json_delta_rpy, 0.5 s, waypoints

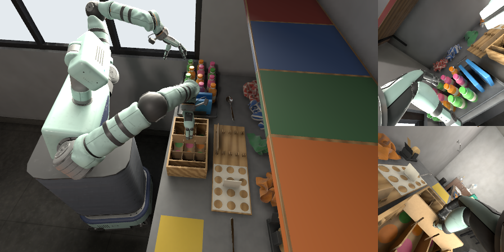R 498 -38 895, -3 -17 -98, -14 -97 18, 0, tips 13 35 104, 18 45 105, 5 45 105. L 446 341 1052, 0 0 -100, -100 0 0, 81, tips 13 10 103, 18 -89 104, 3 -90 105. Base. Camera 455 -589 1645, 5 63 -77, 100 -6 1

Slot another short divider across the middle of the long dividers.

{"right": {"position": {"x": -0.7, "y": -0.6, "z": -19.3}, "rotation": {"roll": -0.1, "pitch": 0.1, "yaw": 0.0}, "thumb": {"thumb_x": 4.8, "thumb_y": 27.0, "thumb_z": -15.0}, "index": {"index_x": -2.8, "index_y": -19.0, "index_z": -10.0}, "middle": {"middle_x": -0.1, "middle_y": -11.8, "middle_z": -6.8}}, "left": {"position": {"x": -0.4, "y": 0.3, "z": 0.1}, "rotation": {"roll": 0.0, "pitch": -0.1, "yaw": 0.0}}}
